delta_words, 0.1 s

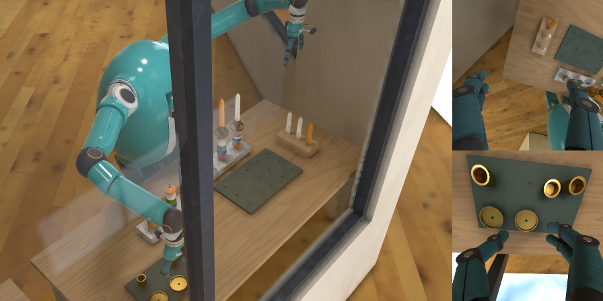R -143 1329 922, 0 100 1, 60 -1 80, 62, tips 0 -40 146, 12 40 147, -12 39 147. L 277 1037 1753, 0 100 0, -44 0 -90, 126, tips 0 75 145, 12 -74 147, -12 -74 147. Base. Camera 1432, 1 67 75, 100 -1 0

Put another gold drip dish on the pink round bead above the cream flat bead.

R left 1 down 22 near 5 cw 1 open 1t500500500i500500500m500500500 L right 0 B500500500
